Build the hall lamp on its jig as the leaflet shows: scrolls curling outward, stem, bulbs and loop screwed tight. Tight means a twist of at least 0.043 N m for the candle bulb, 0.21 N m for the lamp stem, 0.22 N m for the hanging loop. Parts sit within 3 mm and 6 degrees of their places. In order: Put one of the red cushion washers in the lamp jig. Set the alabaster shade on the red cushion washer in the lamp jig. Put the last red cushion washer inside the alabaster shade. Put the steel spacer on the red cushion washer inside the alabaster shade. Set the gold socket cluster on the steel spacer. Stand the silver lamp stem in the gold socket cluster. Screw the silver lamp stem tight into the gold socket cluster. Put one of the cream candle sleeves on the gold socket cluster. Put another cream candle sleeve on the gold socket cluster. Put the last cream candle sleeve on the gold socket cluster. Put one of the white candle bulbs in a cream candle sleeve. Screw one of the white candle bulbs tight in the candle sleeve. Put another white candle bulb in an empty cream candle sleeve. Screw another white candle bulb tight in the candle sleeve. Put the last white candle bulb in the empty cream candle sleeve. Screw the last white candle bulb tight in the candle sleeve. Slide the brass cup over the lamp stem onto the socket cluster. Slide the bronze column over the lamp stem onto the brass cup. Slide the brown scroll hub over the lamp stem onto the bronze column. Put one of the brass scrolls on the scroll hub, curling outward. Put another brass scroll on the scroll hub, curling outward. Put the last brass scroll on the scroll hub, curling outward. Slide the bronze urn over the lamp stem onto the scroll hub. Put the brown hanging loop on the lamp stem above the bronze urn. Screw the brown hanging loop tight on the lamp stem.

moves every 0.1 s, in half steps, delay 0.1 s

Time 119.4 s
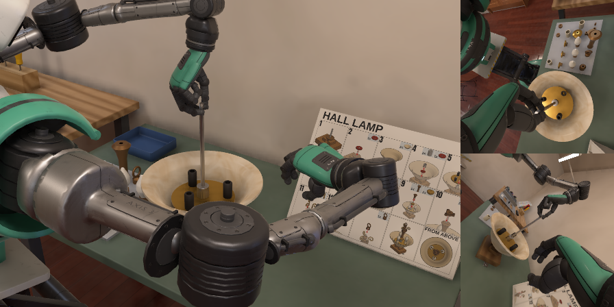C528 R534626453490581557438450560028t515525624i524568625m506569625r490540566l479539560e499588356 L486606501542590510588457522000t520459623i524444625m506446624r490458556l478459551e411566517

hold
L499498498500500500500
hold
L499500498500498500500t496497498i499502499m501500499r500501502l500501501e497492500
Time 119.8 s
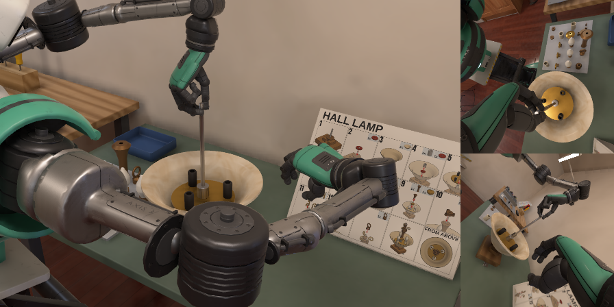C528 R534626454490581557438450560028t515525624i524568625m506569625r490540566l479539560e499588356 L486606501541591508589458517000t520460624i524444625m505446624r490457556l478459551e411566517

L499500498500494500500t495503500i500498500m501496500r501504504l501501503e499486498
L499498498500488500500t495507501i500495500m501493501r500502508l501502507e496488495
L499498498500476500500r500501507l501501505
L500498497500444500500t497505501i500496501m500494502e499494496
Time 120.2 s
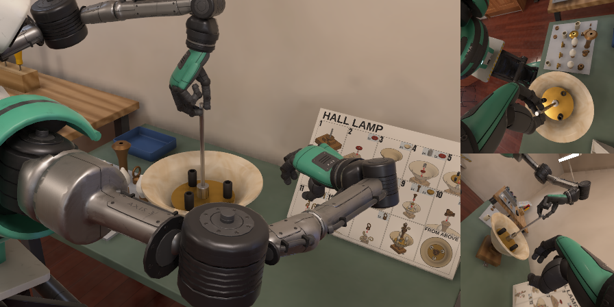C528 R534626453490581557438450560028t515525624i524568625m506569625r490540566l479539560e499588356 L486606501540591511588458523008t516465624i524441625m506442624r490460562l479460556e411564516

L503500497500412500500t499502500i500498500m500498500r500500502l500500502
L503498495500396500500i500499500r500500502
L502500496500392500500i500501500m500501500l500500502e494494502
L503498497502390499500
